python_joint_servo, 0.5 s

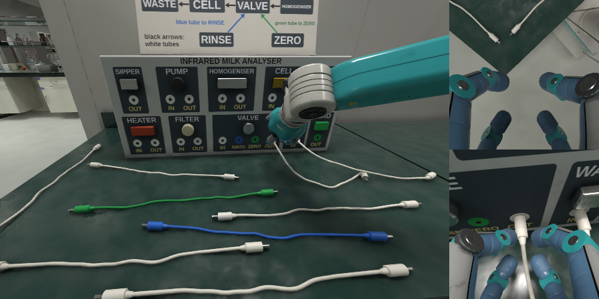R joints 70 42 -81 91 -156 65 45, 633 -191 85, 77 -9 -64, -53 -65 -54, 22, tips 0 -18 123, 18 0 123, 0 18 123, -18 0 123. L joints 95 87 -60 125 -61 100 -26, 330 299 340, 0 0 -100, 0 -100 0, 40, tips 0 27 123, 27 0 123, 0 -27 123, -27 0 123. Torso joints 428. Base. Head -5 26. Camera 169 -7 272, 90 -7 -44, -8 -100 0
right.servo_j([1.214, 0.729, -1.408, 1.581, -2.717, 1.139, 0.784])
right.gripper.move(0.022)
right.move_thumb(0.000, -0.018, 0.123)
right.move_index(0.018, 0.000, 0.123)
right.move_middle(0.000, 0.018, 0.123)
right.move_ring(-0.018, 0.000, 0.123)
left.servo_j([1.653, 1.513, -1.056, 2.181, -1.059, 1.748, -0.461])
left.gripper.move(0.040)
left.move_thumb(0.000, 0.027, 0.123)
left.move_index(0.027, 0.000, 0.123)
left.move_middle(0.000, -0.027, 0.123)
left.move_ring(-0.027, 0.000, 0.123)
torso.move(0.428)
base.move(0.000, 0.000, 0.000)
head.move(-0.079, 0.451)

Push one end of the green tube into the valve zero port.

right.servo_j([1.241, 0.593, -1.355, 1.667, -2.664, 1.570, 0.995])
right.move_index(0.018, 0.000, 0.124)
left.gripper.move(0.041)
head.move(-0.081, 0.450)
